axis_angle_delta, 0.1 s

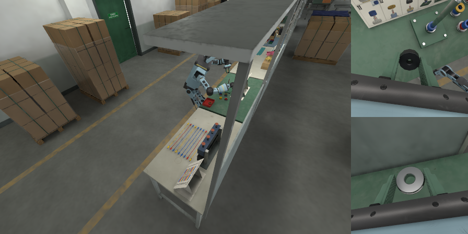R 707 -425 1028, 81 -23 -54, -27 -96 0, 56. L 461 156 1051, 32 -38 -87, -77 -64 -1, 38. Base. Camera 442 -2267 2272, -28 67 -69, 94 32 -7

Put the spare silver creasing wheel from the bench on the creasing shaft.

right position: 0.0 0.0 2.1; rotation: 0.76 -0.64 0.09 0.3; gripper: 4.6
left position: -0.1 0.1 2.2; rotation: 0.62 -0.78 -0.06 0.2; gripper: 3.3
base: 0.0 0.0 0.0
